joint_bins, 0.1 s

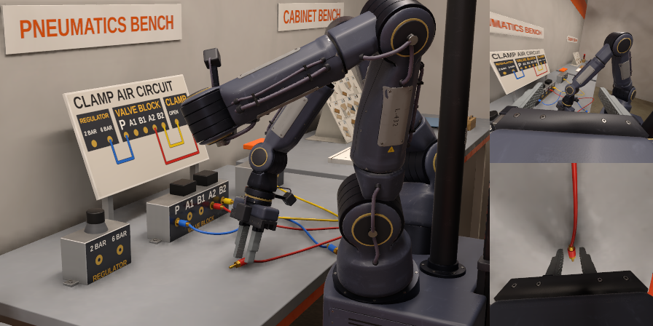R joints -53 50 -30 113 42 23 -74, 400 42 26, 12 28 -95, -92 40 0, 31. L joints 23 -11 -19 113 59 103 66, 307 248 400, 33 -94 -7, -94 -33 5, 110. Torso joints 526. Base. Camera -309 1337 587, 47 -85 -23, -88 -48 0

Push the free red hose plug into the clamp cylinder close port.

129 129 129 128 129 127 127 71 128 128 128 128 128 128 128 255 128 128 128 128
